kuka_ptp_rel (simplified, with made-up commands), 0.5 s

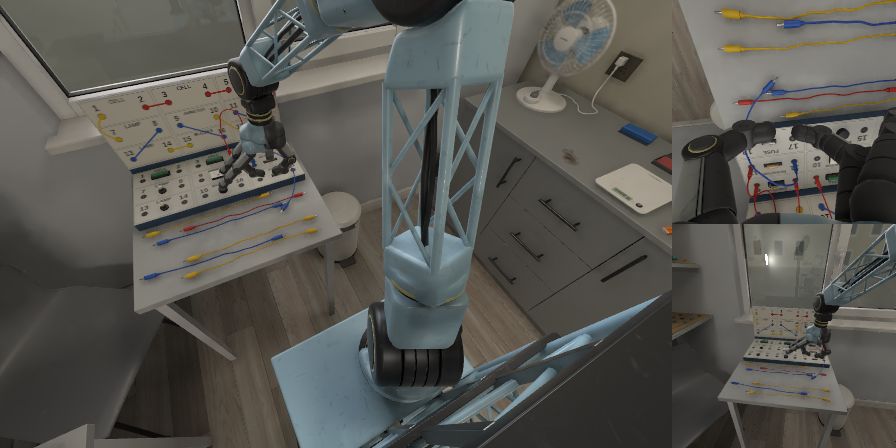R joints 27 20 38 111 -10 52 -64, 635 69 128, 1 8 -100, 18 98 8, 18, tips 0 -22 158, 30 125 156, 0 19 160, -30 122 159. Torso joints 329. Base. Camera 6 170 692, 53 -27 -80, -46 -89 0

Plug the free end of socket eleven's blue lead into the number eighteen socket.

PTP_REL {A1 -1.33, A2 0.63, A3 -4.38, A4 9.47, A5 1.21, A6 -13.05, A7 12.13}
GRIP(18.5)
SET_ring({ring_x 0.0, ring_y -1.3, ring_z 0.7})
